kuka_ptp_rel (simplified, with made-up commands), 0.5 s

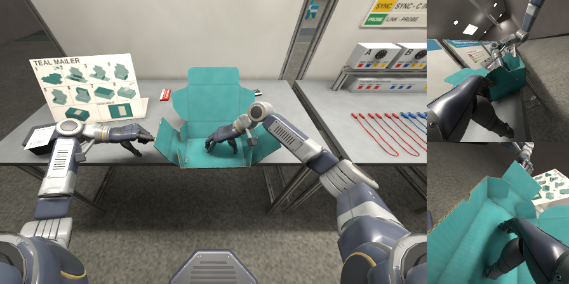R joints 29 63 -70 75 86 -73 -48, 520 -35 875, 1 2 -100, 9 100 2, 96, tips 15 -10 123, 21 104 125, 4 106 125, -13 106 122, -28 104 102. L joints 59 50 -50 71 107 -94 -76, 491 246 932, 11 -53 -84, -17 82 -54, 72, tips 15 12 123, 15 -106 124, 6 -44 75, -10 -40 66, -22 -39 60. Torso joints 541. Base. Head 0 49. Camera 110 1 1400, 66 0 -75, 0 -100 0

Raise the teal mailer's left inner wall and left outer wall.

R: PTP_REL {A1 0.04, A2 -0.02, A3 -0.03, A4 0.12, A5 -0.05, A6 0.02, A7 0.07}
R: GRIP(95.5)
L: PTP_REL {A1 -13.52, A2 9.66, A3 -4.42, A4 -1.31, A5 -1.90, A6 3.10, A7 5.00}
L: GRIP(72.5)
